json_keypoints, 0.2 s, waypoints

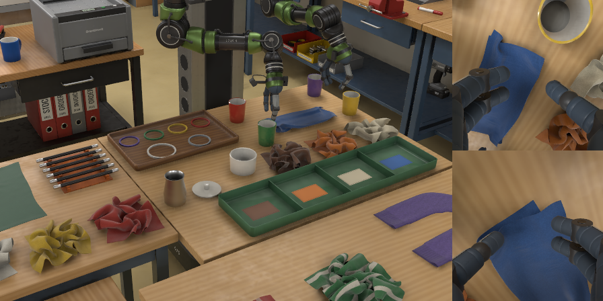R 332 -20 56, -4 0 -100, -92 39 4, 47, tips 0 -33 145, 12 32 147, -12 31 147. L 381 214 131, -5 0 -100, 96 29 -5, 36, tips 0 27 145, 12 -26 146, -12 -26 146. Base. Camera 1861 -1159 1003, -73 46 -50, 52 85 1
{"right": {"points": [337.5, -20.1, 175.5, 363.2, -33.1, 54.3, 301.3, -7.1, 57.0], "thumb": [0.0, -32.8, 145.2], "index": [11.5, 31.6, 146.6], "middle": [-11.5, 31.4, 146.8]}, "left": {"points": [387.1, 214.6, 251.2, 408.1, 222.1, 130.0, 354.7, 205.9, 132.6], "thumb": [0.0, 27.2, 145.3], "index": [11.5, -25.8, 146.4], "middle": [-11.5, -25.7, 146.4]}, "base": [0.0, 0.0, 0.000]}

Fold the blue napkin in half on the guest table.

{"right": {"points": [321.0, -20.3, 164.0, 351.6, -34.8, 44.2, 291.4, -6.0, 43.9], "index": [11.5, 31.7, 146.5], "middle": [-11.5, 32.0, 146.7]}, "left": {"points": [372.2, 217.3, 253.1, 398.4, 226.8, 133.1, 345.7, 208.0, 133.1], "index": [11.5, -25.9, 146.4], "middle": [-11.5, -25.8, 146.4]}, "base": [-0.6, 0.0, -0.001]}
